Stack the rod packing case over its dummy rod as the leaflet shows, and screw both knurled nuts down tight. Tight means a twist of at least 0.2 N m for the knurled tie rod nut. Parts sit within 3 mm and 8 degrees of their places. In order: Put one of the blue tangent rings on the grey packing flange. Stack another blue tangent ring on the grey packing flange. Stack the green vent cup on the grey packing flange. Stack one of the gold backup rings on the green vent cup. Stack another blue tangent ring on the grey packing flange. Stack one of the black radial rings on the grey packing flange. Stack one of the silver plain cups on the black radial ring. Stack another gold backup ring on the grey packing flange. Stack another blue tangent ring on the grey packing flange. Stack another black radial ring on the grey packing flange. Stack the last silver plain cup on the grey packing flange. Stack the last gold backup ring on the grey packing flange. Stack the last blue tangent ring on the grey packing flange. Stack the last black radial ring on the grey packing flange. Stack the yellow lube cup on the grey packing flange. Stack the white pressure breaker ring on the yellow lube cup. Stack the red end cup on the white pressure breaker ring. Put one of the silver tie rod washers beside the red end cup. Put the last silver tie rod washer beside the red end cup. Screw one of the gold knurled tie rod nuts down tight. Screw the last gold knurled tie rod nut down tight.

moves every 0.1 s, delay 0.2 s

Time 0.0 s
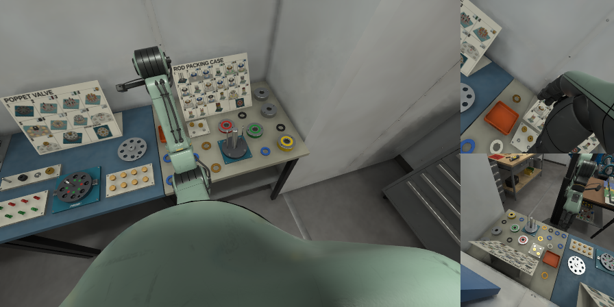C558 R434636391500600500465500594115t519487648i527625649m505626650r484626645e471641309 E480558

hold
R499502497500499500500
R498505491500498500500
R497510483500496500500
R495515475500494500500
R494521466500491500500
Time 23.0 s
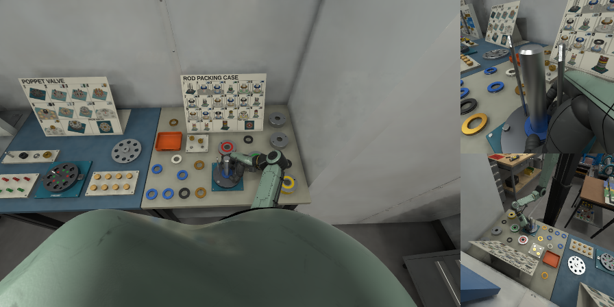C558 R494714355445577468448498585029t522523630i522588631m508554575r485550566e516664269 E534558

Rt497494509i498504507m500499504r501500504
Rt496494512i498505511m500498508r501499506
Rt498497509m500498509r501499512
Rt501496506i499504506m500499508r501499511
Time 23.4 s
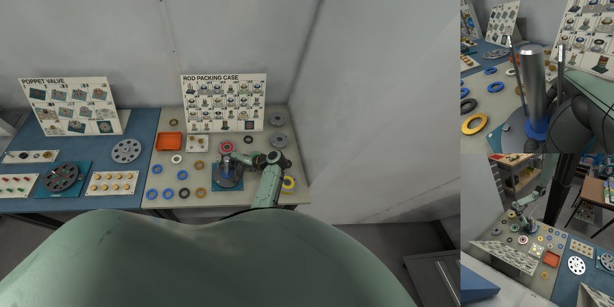C558 R494714355445577468448498585036t521518637i520594638m508553579r486550570e516664269 E534558

Rt498496503m500501506
Rt497495501i499504502m500501504r500500502
Rt494497500i499505502m500501503
Rt493497499i499506502
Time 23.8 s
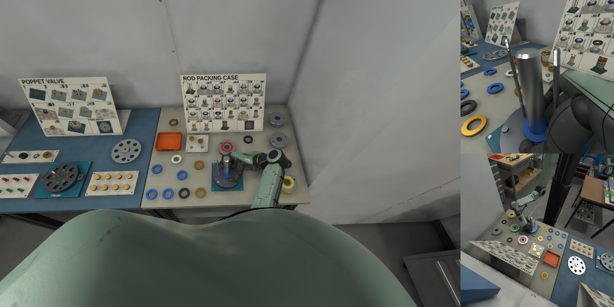C558 R495713355444577468448498585037t523518643i520594643m508552587r487549580e516664269 E534558

Rt493496499
R498504498t492496499i498506501
R498499499t492497499
R499492500t493497499i498505500
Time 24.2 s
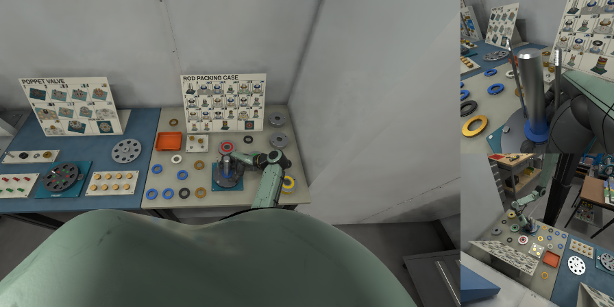C558 R494713355444576468448497585038t520517641i520597645m508553590r487549580e516664269 E534558

R499479501501499497500
R499467501504500494500t503498501i501498499
R499462499507500490500t505499502i501497499
R499462498509500486500t505500502
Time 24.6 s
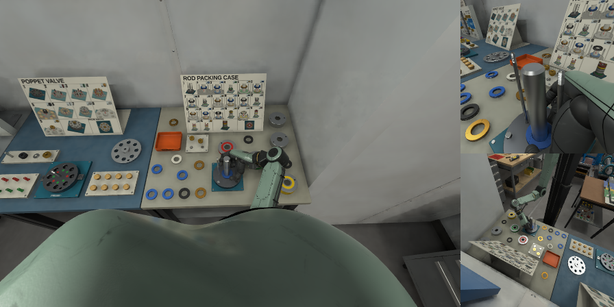C558 R494704355448580470448498585043t514514640i518601645m508553590r487549580e515665267 E534558

R498466498511500481500
R498471498513499478500t501500501i500499500
R496471497513499478500
R494470495512499481500t500500499i500499499
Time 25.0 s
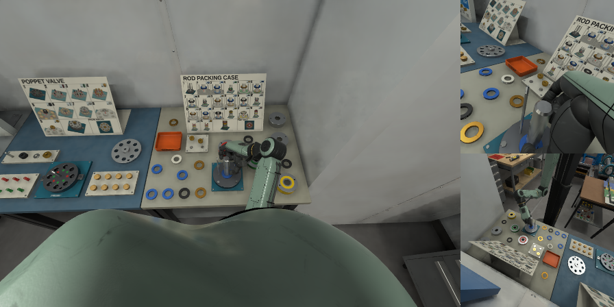C558 R495692355468593483448498585042t519514642i519599644m508553590r487549580e512666263 E534558

R486472493509499486500t501505492i501496493
R479477492506500490500t501505498i501496500m500500499
R469488490502500494500t500500499i500500499m500499500
R460499488t501501497i501499497
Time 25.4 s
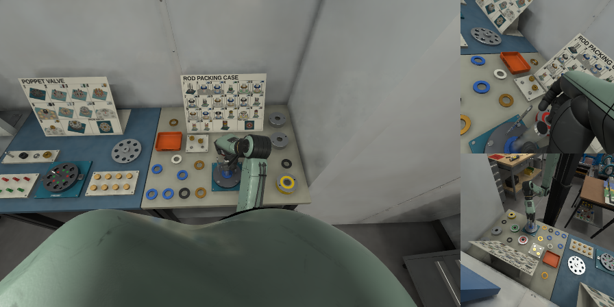C558 R492679354493600498447498585037t520517638i520595640m508553590r487549580e509667259 E534558

R454512486500499500500t500505498i501494497m500500499r500500499
R452522484501499500500t500499500i500501500m500500499
R452529483501500499500t499500500i499500500m500501500r500499500
R453534484t500505498i500495498m500500498r500500498
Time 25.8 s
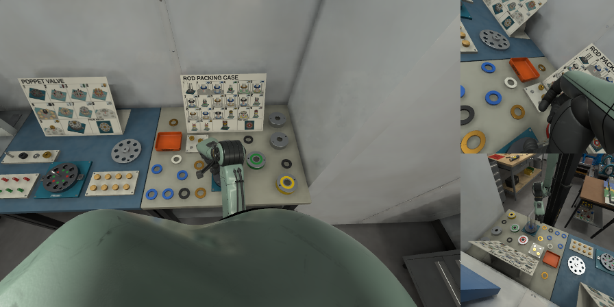C558 R474681348497600499446499584032t520521637i521592638m508552589r487549579e506667253 E534558

R454537485t500499499i500501499m500500499r500500499
R454536485500500500500t501499500i500501500m500500501r500500501
R453535485t500502499i500499499m500500499r500500499
R453535485501500500500t500499500i500501500m500500501r500500501
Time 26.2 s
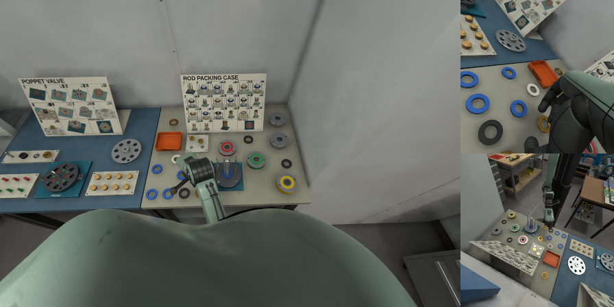C558 R451697340499600499447500585034t520520637i520593638m508553588r487548578e507668243 E534558

R457533486t500498499i500502499m500500501r500500501
R463527488t500497499i500502499
R473520491500499501500
R482514495i500500499
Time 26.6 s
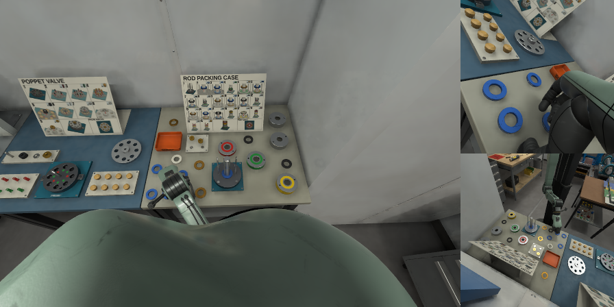C558 R432711334500600500447500585035t520519636i520593637m508553589r487548579e506668244 E534558

R491508497500500500500
hold
R500500500
R500500500500500501500
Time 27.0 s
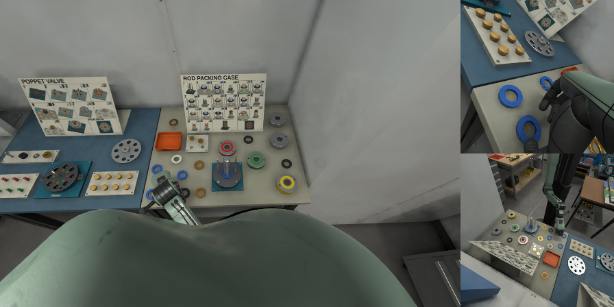C558 R427715332501600500446500584035t520519635i521593636m508553589r487548580e505668246 E534558

hold
hold
R500505501
R500511501
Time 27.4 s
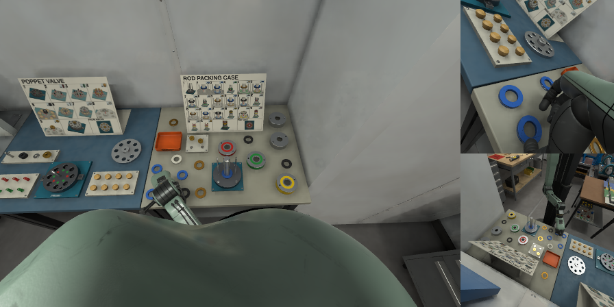C558 R427715332500600500446500584035t520519635i521593636m508553589r487548580e505668245 E534558

R499514500
R499515500
R500513500
R501509500
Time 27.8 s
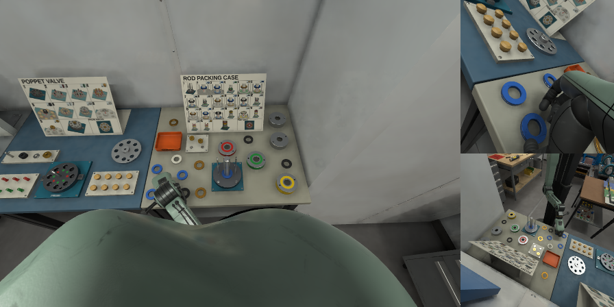C558 R427720332500600500446500584035t520519635i521593636m508553589r487548580e505668245 E534558

R501506500t500501499i500499499
Rt501504494i501496494
R501505499t502505495i502495495
Ri501495496
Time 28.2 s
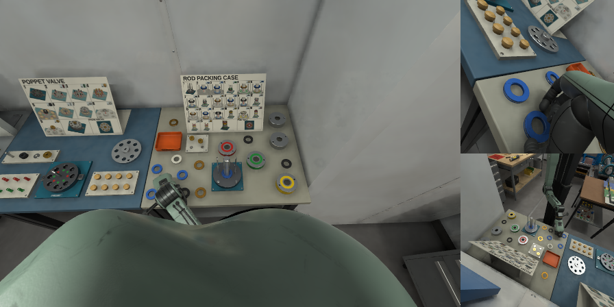C558 R427723333500600500446500584033t520521633i521592634m508553589r487548580e505668246 E534558

Rt500499502i500499500
Rt499505501i500494499m500500498r500500498
R500500500t500511499i502488497m500500496r500500496
Rt501515497i502486496
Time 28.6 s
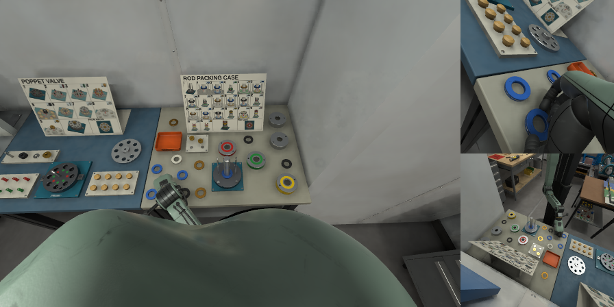C558 R427723332500600500446500584030t522523631i522590631m508553589r487548580e505668245 E534558

Rm500500496r500500496
R500499500t502515493i502485494m500500496r500500497
R500495500m500500496r500500497
R500490500m500500496r500501497
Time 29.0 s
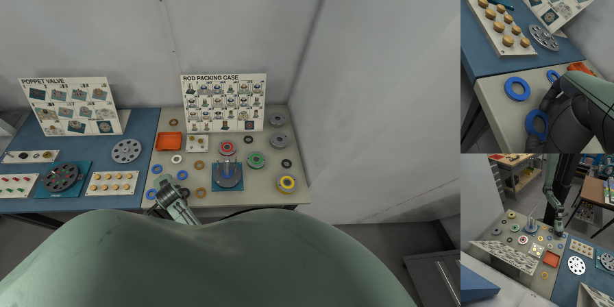C558 R427723332500600500446500584027t521524631i522588631m508553584r487548574e505668245 E534558

R500485499
R500483499t501515495m500500496r500501497
R501484500
R501489500m500501497r500501497
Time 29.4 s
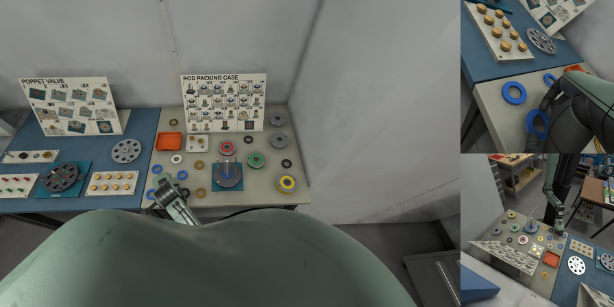C558 R427718332500600500446500584027t522524629i522588631m508553580r487549571e505668245 E534558

R501495500
hold
Rt500515495r499502499
hold
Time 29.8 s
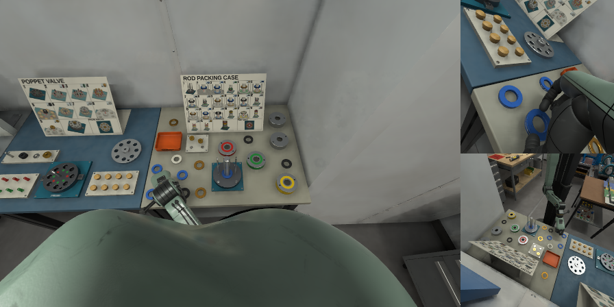C558 R427714332500600500446500584028t522524629i522588631m508554576r487550568e505668245 E534558

R503497501
R508492502500500499500
R517485505501500498500
R525477508502500497500
R532470511503500496500
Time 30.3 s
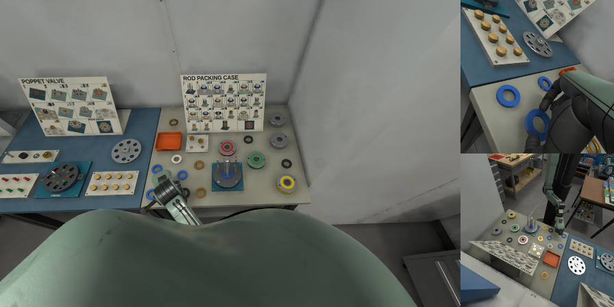C558 R430712332501600501446500584028t522524629i522588631m508554576r486552567e506668244 E534558

R536465512503500495500
R540464513503500495500
R542464514503500495500
R542463514503500494500
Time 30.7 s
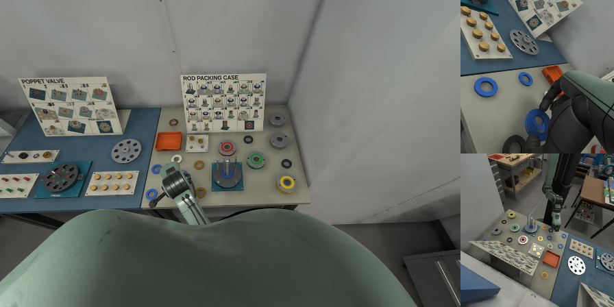C558 R443700337506600505446499584028t522524629i522588631m508554576r486552567e507668244 E534558

R542462514503500494500
R543463514504500494500
R543465514503500494500
R544472514503500494500
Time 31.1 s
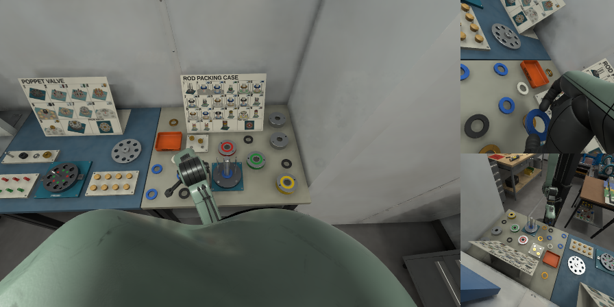C558 R464682344513599511446498584028t522524629i522588631m508554576r486552567e506668247 E534558

R546478515503500494500
R544490513503501495500
R537502511503501496500
R527511509502500496500
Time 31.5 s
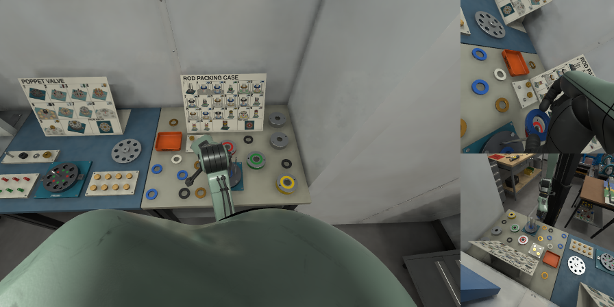C558 R481671350520597515446498584028t522524629i522588631m508554576r486552567e505668251 E534558

R517516507501500497500
R508515504
R502511501
R500506500
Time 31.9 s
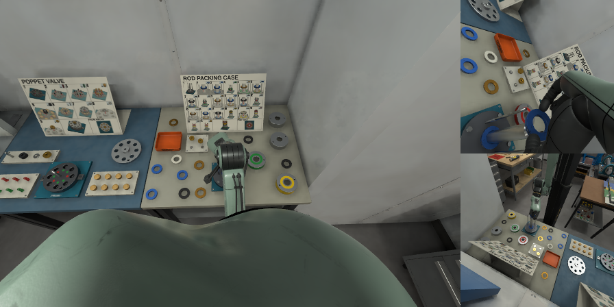C558 R494675354524596518446498584028t522524629i522588631m508554576r486552567e506668250 E534558

hold
hold
R499505500
R500509500500500502500
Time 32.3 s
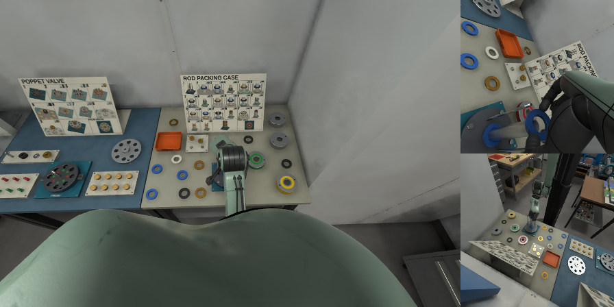C558 R495678354524595518446498584028t522524629i522588631m508554576r486552567e507668248 E534558

R503507501498500504500
R505504503496500506500
R505503504494500510500
R504503503492500514500
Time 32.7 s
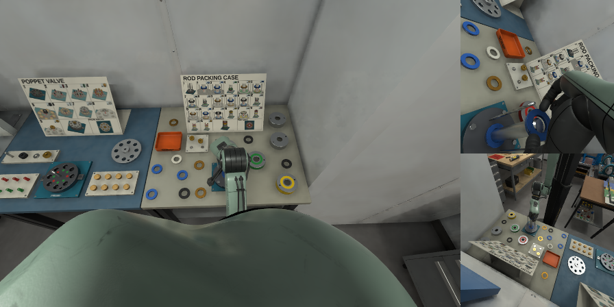C558 R495681355520597516446498584028t522524629i522588631m508554576r486552567e507668249 E534558

R503504502490500516500
R503505502490500516500
R501506501494500510500
R499506500
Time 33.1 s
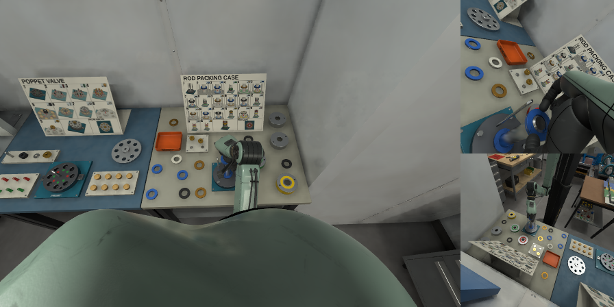C558 R495683355500600503446497584028t522524629i522588631m508554576r486552567e509667256 E534558

hold
hold
hold
R500502500498500503500
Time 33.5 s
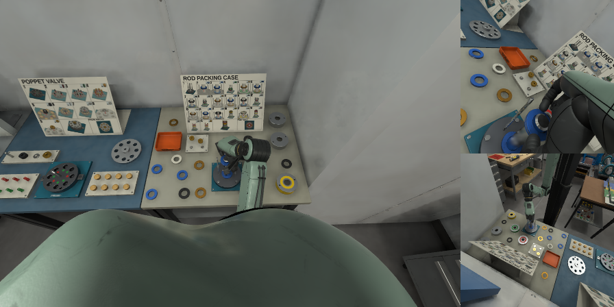C558 R495685355494600500447497584028t522524629i522588631m508554576r486552567e509667256 E534558

R500504500496500506500
R500507501493500510500
R501510501491500514500
R502514502489500517500
